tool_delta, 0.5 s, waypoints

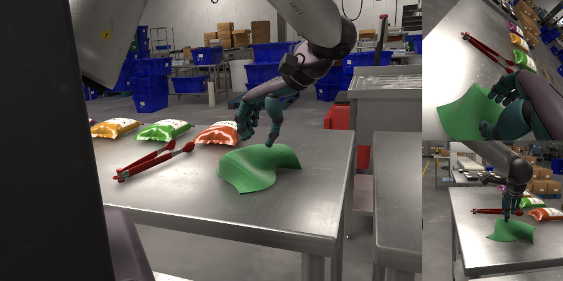R 81 197 692, -12 99 9, -79 -15 60, 39, tips 15 20 124, 21 74 125, 4 75 125, -13 77 122, -27 79 109. Camera 297, -2 27 96, 100 7 0

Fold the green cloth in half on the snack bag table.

R480548496572500500505t500497501i500503500m500501500r500500500l500501500
